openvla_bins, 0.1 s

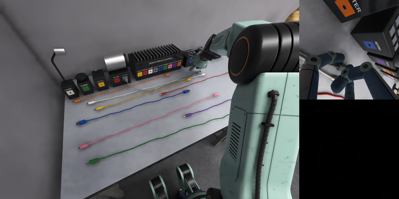R 291 -215 757, 2 8 100, 74 -67 4, 24, tips 0 -19 140, -18 -10 95, -17 12 146. Base. Camera 466, 0 -67 -75

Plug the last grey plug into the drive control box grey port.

130 127 127 128 136 139 43 128 128 128 128 128 128 128 128 128 128 128 128
